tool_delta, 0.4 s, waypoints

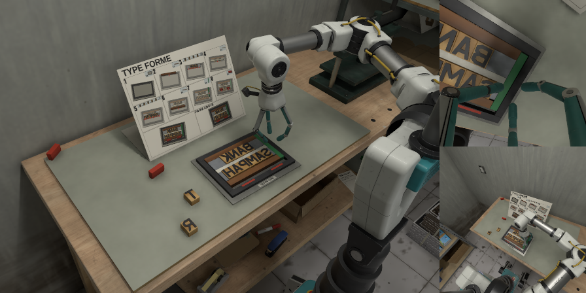R 213 780 924, 15 98 10, 79 -18 58, 34, tips 0 -23 199, 20 11 199, -21 12 199. Base. Camera 854, 4 67 74, 100 -5 0

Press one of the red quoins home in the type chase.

R521518476509496526507t500497500i503502500m498502500 B500500500
